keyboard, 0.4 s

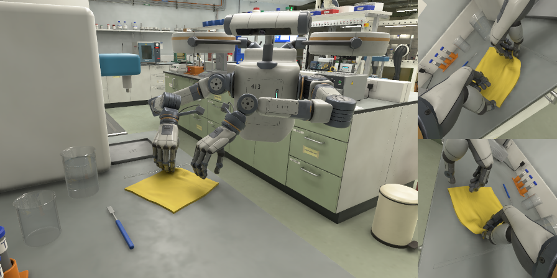R -116 375 835, 1 100 -3, -4 -3 -100, 0, tips 15 43 124, 18 58 125, 4 56 126, -13 50 121, -28 52 110. L 1 353 758, -3 100 -2, 92 3 39, 36, tips 14 -21 124, 21 -72 126, 4 -72 126, -13 -72 122, -28 -75 109. Camera 402, 0 32 95, 100 -1 0

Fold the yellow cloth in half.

L> a2 f26 w2 e1
